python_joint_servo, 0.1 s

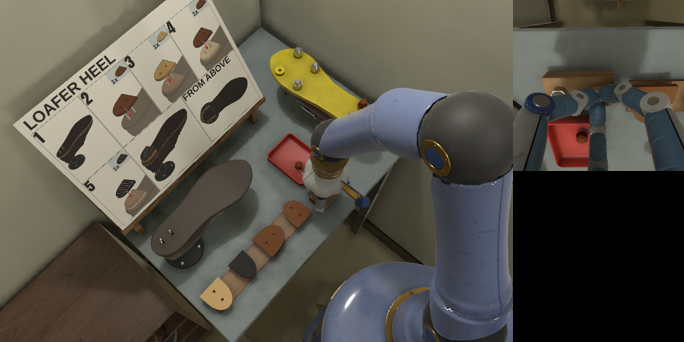R joints 25 24 9 131 -8 26 -68, 385 -99 41, 0 0 -100, 51 86 0, 6, tips 0 -10 143, 11 4 144, -10 5 144. Torso joints 514. Base. Camera 206 227 1008, 30 -26 -92, -74 -68 -5
arm.servo_j([0.441, 0.413, 0.160, 2.288, -0.148, 0.450, -1.191])
arm.gripper.move(0.006)
arm.move_thumb(0.000, -0.010, 0.143)
arm.move_index(0.011, 0.004, 0.144)
arm.move_middle(-0.010, 0.005, 0.144)
torso.move(0.514)
base.move(0.000, 0.000, 0.000)

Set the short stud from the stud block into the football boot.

arm.servo_j([0.441, 0.405, 0.163, 2.287, -0.145, 0.458, -1.191])
arm.gripper.move(0.011)
arm.move_thumb(0.000, 0.007, 0.132)
arm.move_index(-0.015, -0.008, 0.125)
arm.move_middle(0.014, -0.008, 0.125)
